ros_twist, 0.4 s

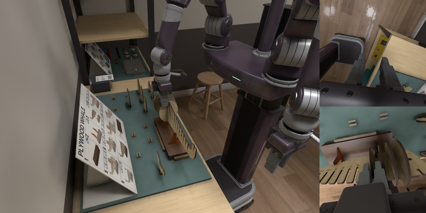R 408 -74 186, -5 1 -100, -18 -98 0, 12. L 287 400 229, 1 -1 -100, 100 0 1, 32. Base. Camera 743 583 708, -35 -73 -59, -90 44 -1

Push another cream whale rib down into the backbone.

right_twist: {linear: {x: 0.000, y: 0.002, z: 0.026}, angular: {x: 0.00, y: 0.00, z: 0.00}}
right_gripper: {position: 0.012}
left_twist: {linear: {x: 0.000, y: 0.000, z: 0.000}, angular: {x: 0.00, y: 0.00, z: 0.00}}
left_gripper: {position: 0.032}
cmd_vel: {linear: {x: 0.000, y: 0.000}, angular: {z: 0.000}}
